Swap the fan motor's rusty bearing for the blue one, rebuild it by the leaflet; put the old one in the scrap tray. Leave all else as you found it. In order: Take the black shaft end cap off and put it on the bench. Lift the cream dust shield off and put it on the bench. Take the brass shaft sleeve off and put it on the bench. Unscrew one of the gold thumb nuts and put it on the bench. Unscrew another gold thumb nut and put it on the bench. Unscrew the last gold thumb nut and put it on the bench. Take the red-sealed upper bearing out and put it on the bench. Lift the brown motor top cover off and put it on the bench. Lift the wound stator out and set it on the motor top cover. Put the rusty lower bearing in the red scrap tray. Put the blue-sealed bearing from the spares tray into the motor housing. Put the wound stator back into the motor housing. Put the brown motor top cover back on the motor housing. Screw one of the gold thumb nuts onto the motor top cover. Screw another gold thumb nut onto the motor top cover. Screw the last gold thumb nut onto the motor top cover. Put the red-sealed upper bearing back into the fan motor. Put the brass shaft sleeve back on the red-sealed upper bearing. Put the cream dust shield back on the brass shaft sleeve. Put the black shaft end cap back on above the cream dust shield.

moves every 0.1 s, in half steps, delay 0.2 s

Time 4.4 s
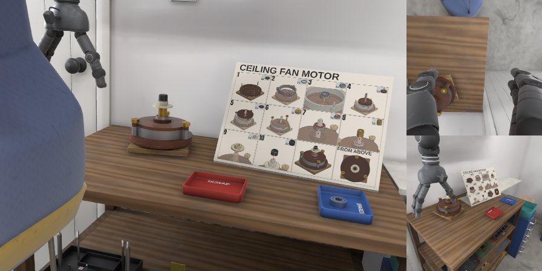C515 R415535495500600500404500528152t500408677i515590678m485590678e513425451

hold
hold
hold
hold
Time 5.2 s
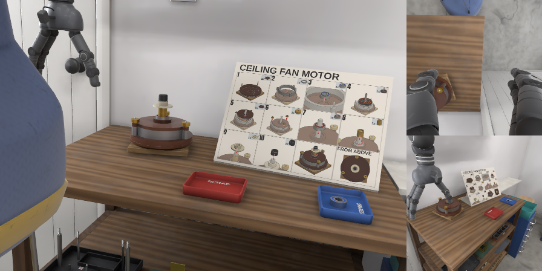C515 R412535497500600500404500528152t500408677i515590678m485590678e508425452

E418549
E408556
E420549
E449531
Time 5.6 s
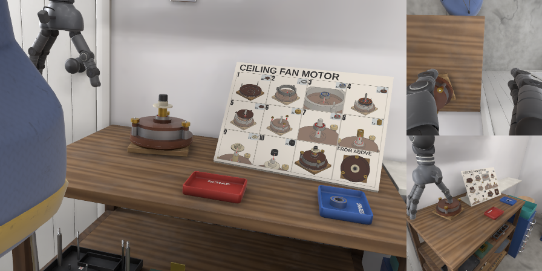C515 R412535497500600500404500528152t500408677i515590678m485590678e508425452

hold
hold
hold
hold
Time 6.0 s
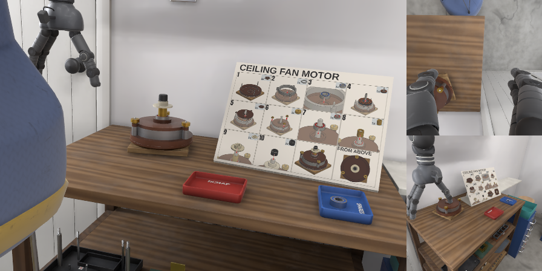C515 R412535497500600500404500528152t500408677i515590678m485590678e508425452

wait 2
R522500510t500505500i500495500m500495500e507474489
R551502523500498500500t500512500i500488500m500488500e515444475
R574498535t500511500i500489500m500489500e528446469
R590498542500498500500t500510499i500490499m500490499e543474474
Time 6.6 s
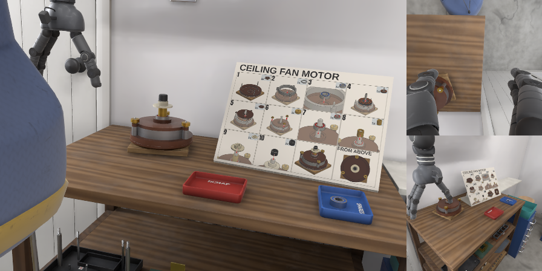C515 R416535498500600500404500528152t500411677i515587679m485587679e509419449

R597500545t500507499i500490499m500490499
R598502547500498500500t500506500i500489500m500489500
R596502548t500506500i500488500m500488500
R597502545502498499500t500507500i500487500m500487500e540504485
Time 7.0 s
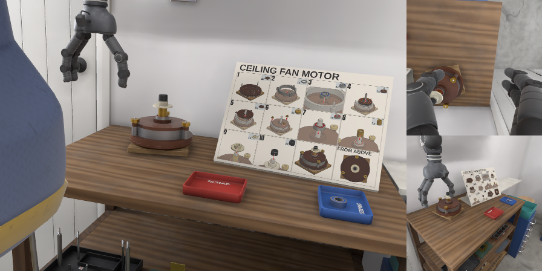C515 R436535508500600500404500527125t500425676i515572678m485572678e520416444

R594500544t500508500i500488500m500488500
R595500546t500508500i500488500m500488500
R585502540501498497500t500508500i500488500m500488500
R572500534t500509500i500488500m500488500
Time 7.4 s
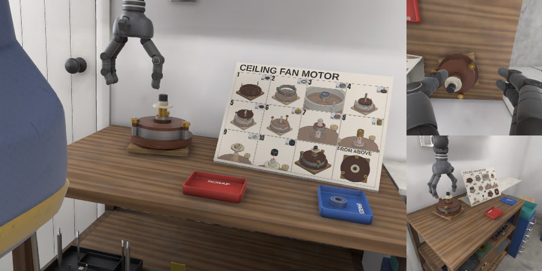C515 R455536517499600500403499525104t500432677i515559678m485559678e527416441

R547498521502498499500t500509500i500488500m500488500e510502497
R524498509t500510500i500488500m500488500
R508496502t500509500i500488500m500488500
Rt500511500i500488500m500488500
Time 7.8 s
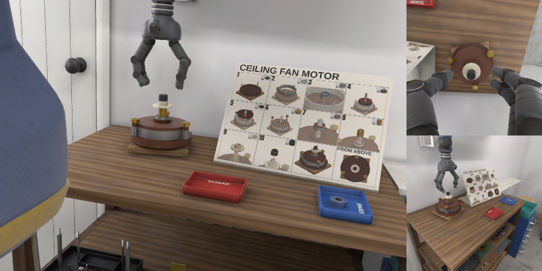C515 R472537525499600500403499524077t500444677i515543678m485543678e533417439

Rt500512500i500495500m500495500
Rt500512500i500495500m500495500
Rt500512500i500497500m500497500
Ri500499500m500499500
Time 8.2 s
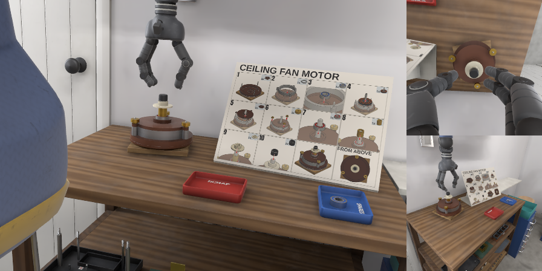C515 R473537525500600500403500524054t500455677i515532678m485532678e533417439

Rt500509498i500491498m500491498
Rt500503500i500499500m500499500
Rt500508498i500494499m500494499
Rt500520494i500487496m500487496
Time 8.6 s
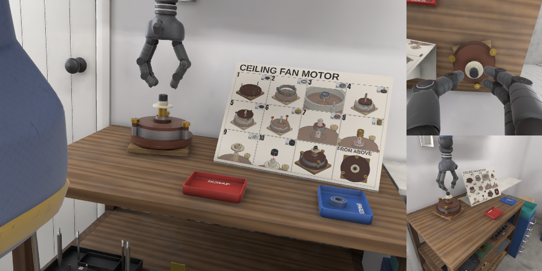C515 R473537525500600500403500524039t500467676i515528678m485528678e533417439

Rt500500501i500502501m500502501
hold
R495496499
R493496497t500496501
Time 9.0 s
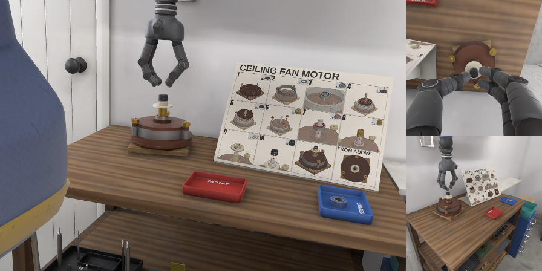C515 R473537525500600500403500524021t500478675i515521677m485521677e533417439

R493496497
R496496498
hold
hold
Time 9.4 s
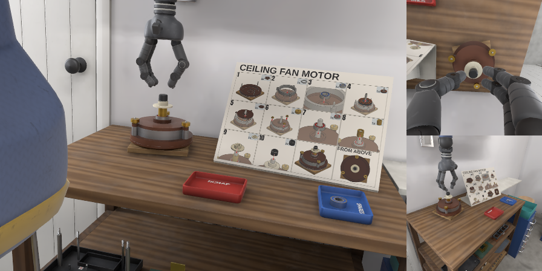C515 R472537525500600500403500524035t500470677i515527678m485527678e532417439

R501518506
R505536513
R504538511
R501530506
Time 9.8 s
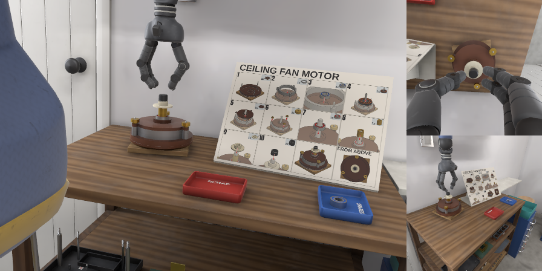C515 R473540526500600500403500524035t500470677i515527678m485527678e532418440

R498518501
R496510498
hold
hold
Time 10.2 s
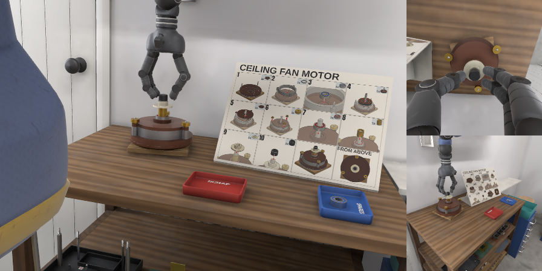C515 R473546528500600500403500524035t500470677i515527678m485527678e532423442

hold
R499498498t500505500i500494500m500494500
hold
R497498499t500505500i500494500m500494500
Rt500505500i500494500m500494500
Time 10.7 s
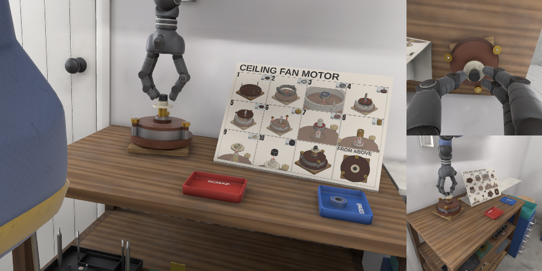C515 R473546528500600500403500524027t500474677i515524678m485524678e532423442

Rt500505500i500494500m500494500
Rt500505500i500494500m500494500
Rt500499500i500494500m500494500
Rt500502499i500498499m500498499
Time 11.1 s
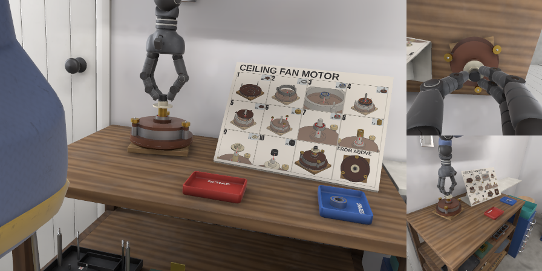C515 R473546528500600500403500524018t500478677i515518679m485518678e532423442

Rt500511496i500493497m500493497
Rt500521491i500488494m500488494
Rt500525489i500483493m500483493
Ri500483493
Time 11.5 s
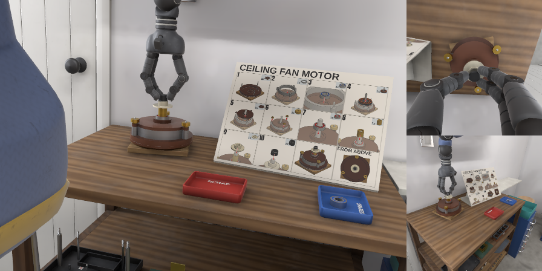C515 R473546528500600500403500524015t500479677i515516678m485516678e532423442

hold
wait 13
R498490497
R496484498
R495468499
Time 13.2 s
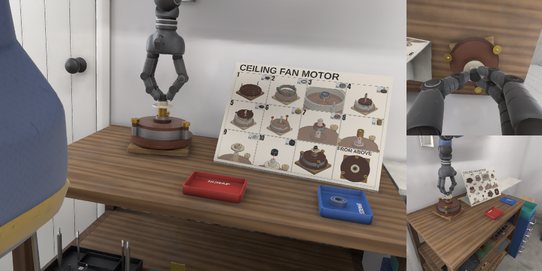C515 R473546528500600500403500524013t500480676i515516678m485515678e532423442

R485462498e482480501
R458470500
R428486501
R409512503
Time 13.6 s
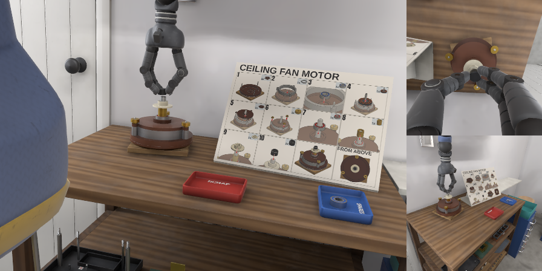C515 R471540528500600501403500524013t500480676i515516678m485515678e529419442

R403532504e432528538
R409554503
R419570501
R428582501
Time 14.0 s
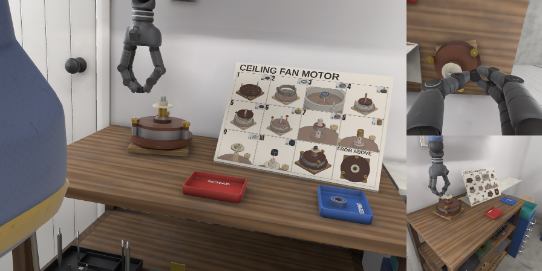C515 R452545529500600500403500524013t500480676i515516678m485515678e516424449

R433586501e449564535
R437588500e449566532
R442586497e452566529
R457580498
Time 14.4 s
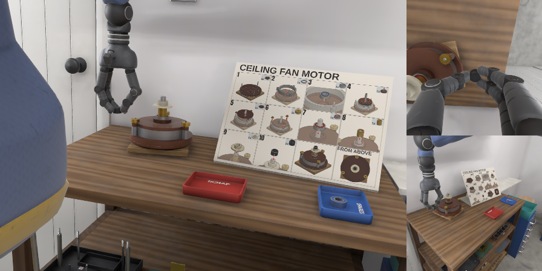C515 R438561529500600500403500524013t500481676i515516678m485515678e508434455

R471568499
R489544502
R496524498
R499508498
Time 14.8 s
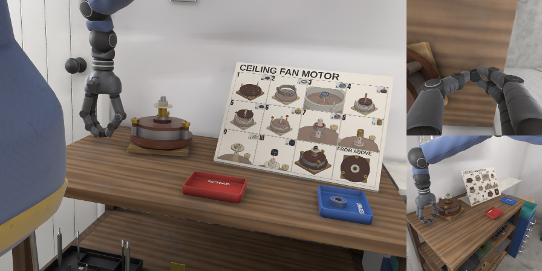C515 R429579530500600500403500524013t500481676i515516678m485516678e500447460

hold
hold
R497498499
hold
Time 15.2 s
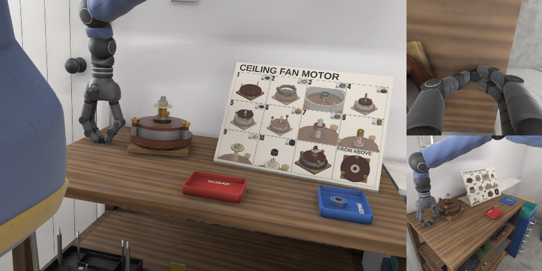C515 R428582530500600500403500524013t500481676i515516678m485515678e499449460

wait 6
Rt500515494i500488495m500488495
Rt500504499i500496499m500496499
Rt500499500i500501500m500501500
Rt500498500i500502500m500502500
Rt500497500i500503500m500503500
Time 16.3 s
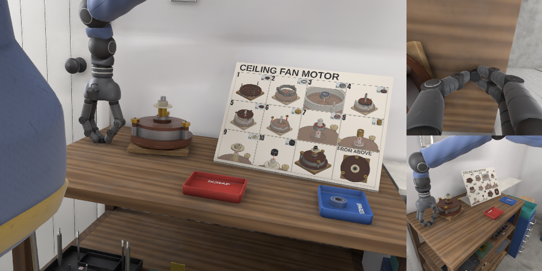C515 R428582530500600500403500524014t500480676i515516678m485516678e499449460

Rt500496500i500505500m500505500
Rt500487500i500515500m500515500
Rt500485500i500516500m500516500
Rt500486500i500515500m500515500
Rt500495500i500509499m500510499
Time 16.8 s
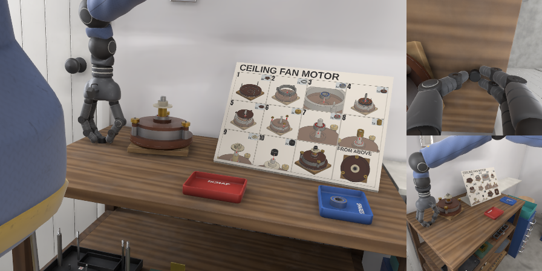C515 R428582530500600500403500524033t500471676i515526678m485526678e499449460

R497492499t500496500i500512499m500513499
R497474499t500490500i500516499m500516499
R502452499t500491500i500509500m500509500
R517432497t500494500i500503501m500502501
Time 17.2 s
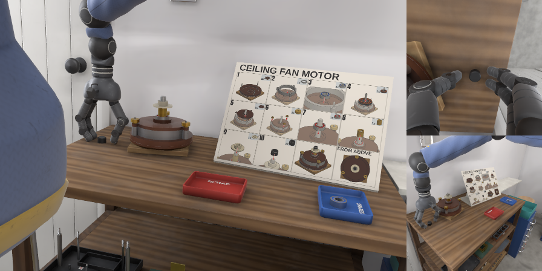C515 R428581530500600500403500524058t500461676i515541677m485541677e500448460

R536420497i500498501
R547418497e531448482
R554422496e533446478
R559422497
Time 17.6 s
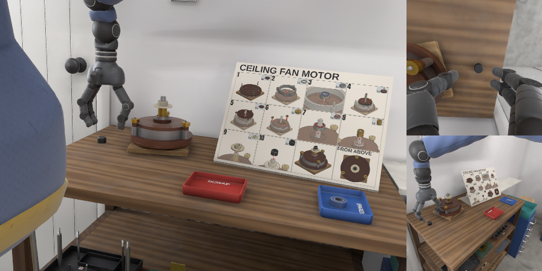C515 R434566530500600501403499524071t500453676i515546678m485546678e507437456

R562424495
R565424496
R567434495
R577452496e538470475
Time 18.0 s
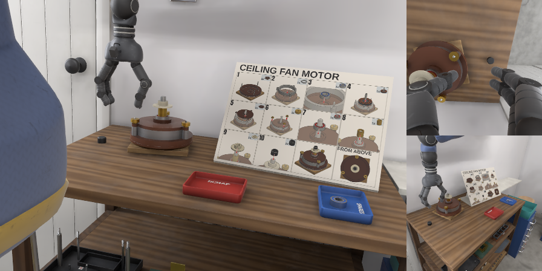C515 R446552529500600501403499524070t500453676i515546678m485546678e515428451

R579474495
R574490495
R562498495
R537502496
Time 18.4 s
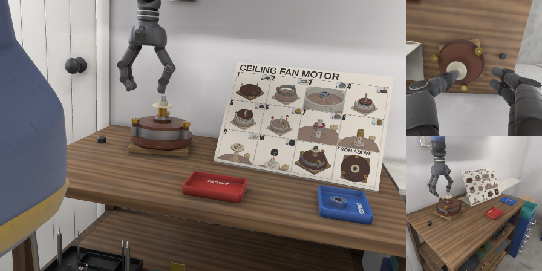C515 R463541528500600501403499524070t500453676i515546678m485546678e526421444

R517502497
R503502498
R499498498
hold
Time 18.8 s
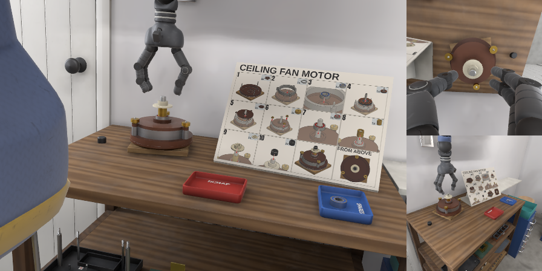C515 R472542528499600500403499524070t500453676i515546678m485546678e532421441

hold
R499498498
hold
hold
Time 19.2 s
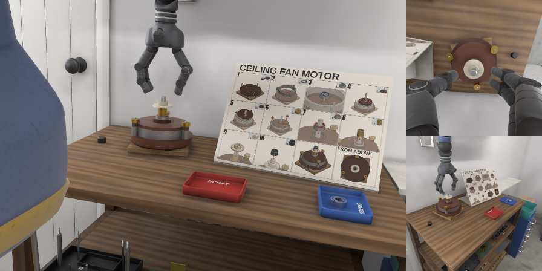C515 R473542528500600500403500524070t500453676i515546678m485546678e532421441

R496502498
R499522498
R501542497e496526512
R501546497
R497534499
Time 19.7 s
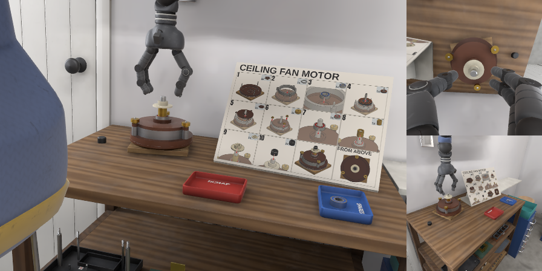C515 R473544528500600500403500524070t500453676i515546678m485546678e532423442

R497522499
R496512498
R498504497
hold
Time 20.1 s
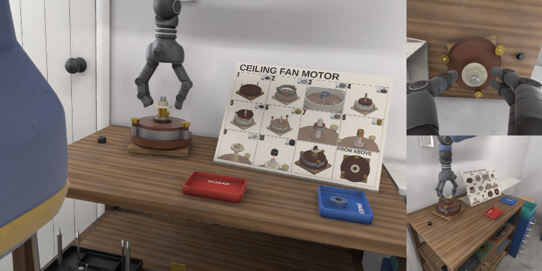C515 R473553528500600500403500524070t500453676i515546678m485546678e532428444

hold
Rt500505500i500495500m500495500
R497498499
Rt500505500i500495500m500495500
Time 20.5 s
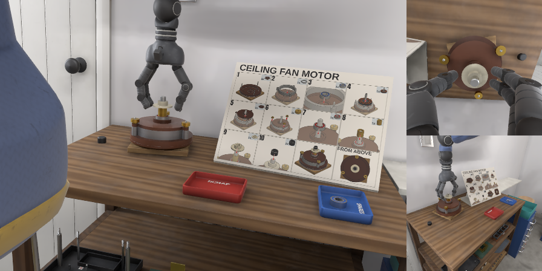C515 R473554528500600500403500524069t500454676i515545678m485545678e532428443

R496498498t500505500i500495500m500495500
Rt500505500i500495500m500495500
Rt500505500i500495500m500495500
Rt500505500i500495500m500495500
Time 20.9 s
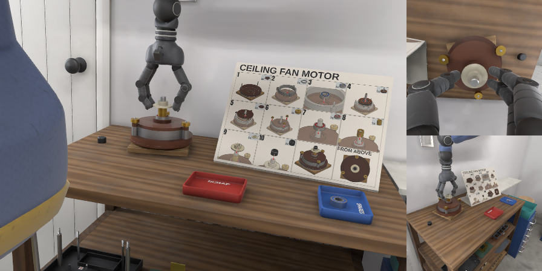C515 R473554528500600500403500524058t500459677i515539678m485540678e532428444

Rt500500501i500495500m500495500
Rt500499500i500495500m500499500
Rt500504499i500498499m500498499
Rt500510498i500497499m500495499
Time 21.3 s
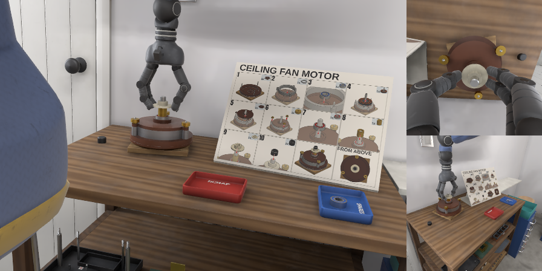C515 R473554528500600500403500524051t500462677i515535678m485535678e532428444

Rt500514496i500494498m500492498
Rt500513497i500492498m500491498
Rt500513497i500491498m500490498
Rt500512497
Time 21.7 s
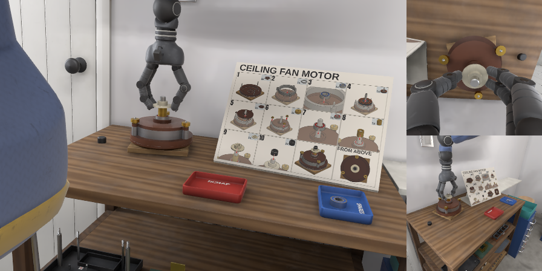C515 R473554528500600500403500524048t500464676i515534678m485535678e532428444

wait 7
R497470499
R497442499
R492428498
R480436498e478466499
R452460501
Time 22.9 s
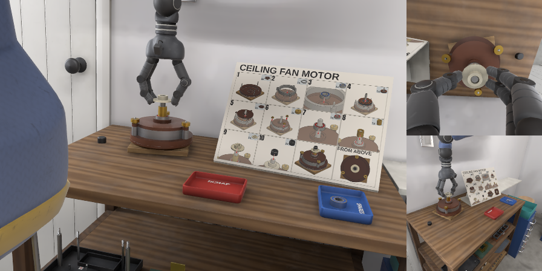C515 R473548528500600500403500524048t500464676i515534678m485535678e533425442

R426484505
R414508505
R416520504
R424542501e445532533
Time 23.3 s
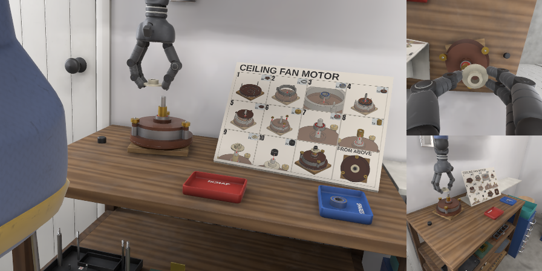C515 R464539528500600500403500524048t500464676i515534678m485535678e526420444

R428564501
R428578501
R431582502
R433586501
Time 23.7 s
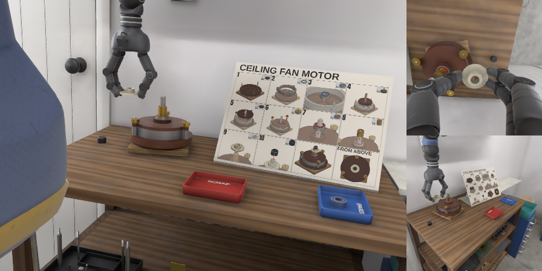C515 R445551529500600500403500524048t500464676i515534678m485535678e512429452

R438584497e447560529
R452576498
R467562499
R481544500
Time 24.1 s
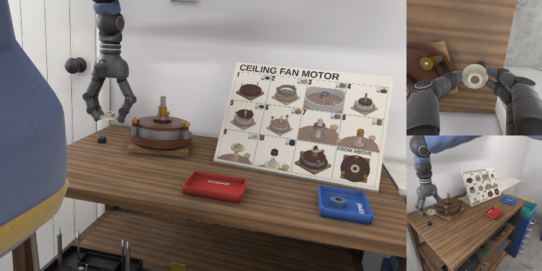C515 R433568530500600499403500524048t500464676i515534678m485535678e503439457

R495524499
R499508498
hold
hold
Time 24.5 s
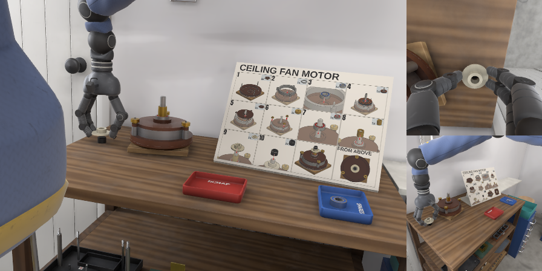C515 R428579530500600500403500524048t500464676i515534678m485535678e500447460

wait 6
R499498498
hold
hold
hold
R498500497
R498502497
R498504497
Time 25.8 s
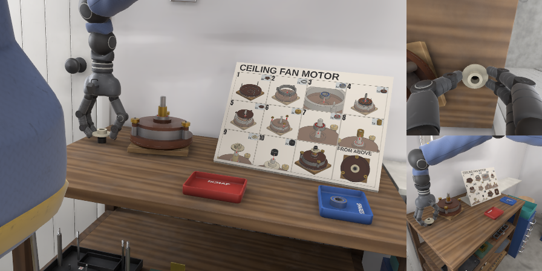C515 R428579530500600500403500524048t500464676i515534678m485535678e500447460

R498506497
R497506499
R497506499
R496504498
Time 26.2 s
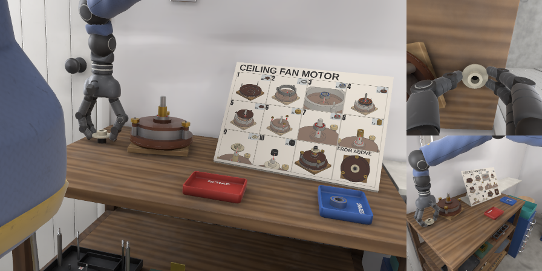C515 R428580529500600500403500524048t500464676i515534678m485535678e500448460

R499498498
R499498498
hold
hold
hold
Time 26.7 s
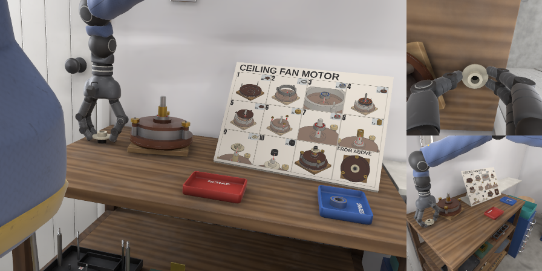C515 R428581529500600500403500524048t500464676i515534678m485535678e500449460

hold
Rt500510498m500491498
Rt500505499i500496499m500496499
R496498498t500499500i500501500m500501500
Rt500498500i500502500m500502500
Rt500497500i500503500m500503500
Rt500497500i500504500m500504500
Rt500491500i500509500m500509500
hold
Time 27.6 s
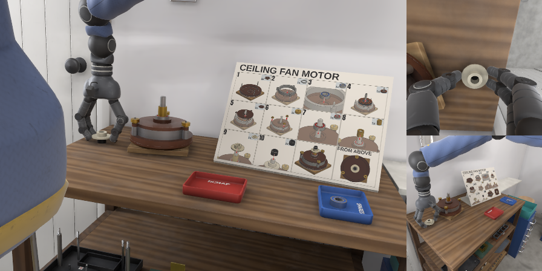C515 R428581529500600500403500524055t500461676i515537678m485538678e500449460

hold
Rm500502500
Rt500502500i500498500m500498500
R499480498t500510500i500490500m500490500
R499456498t500512500i500488500m500488500
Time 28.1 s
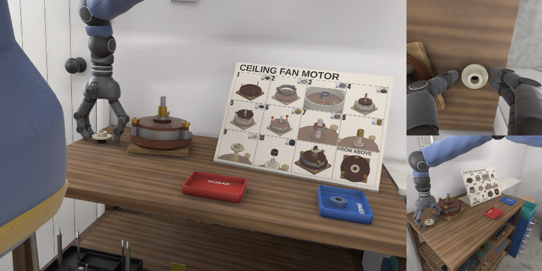C515 R428581529500600500403500524069t500453676i515545678m485545678e500449460

R512434497t500512500i500488500m500488500
R528420497t500501500i500499500m500499500
R547416497t500504499i500497499m500497499e531448482
R561418496t500505500i500495500m500495500e540446476
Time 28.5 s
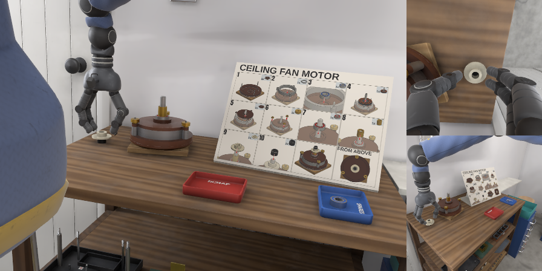C515 R431571529500600501403500524045t500466676i515533678m485533678e504441457

R568420497t500504500i500496500m500495500e543450474
R568424497t500503501i500496501m500496501
R569424498t500503500i500498500m500498500
R567428495t500501500i500499500m500499500
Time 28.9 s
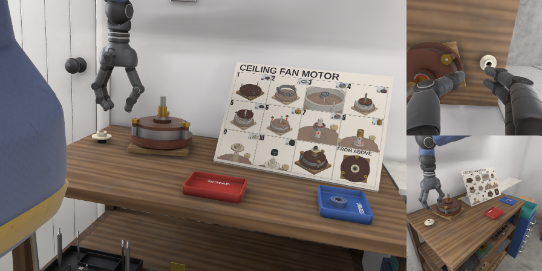C515 R442555529500600501403500524038t500469676i515530678m485530678e513431453

R568446497m500499500
R571470497e534484480
R570494496e532494483
R568504497499498498500
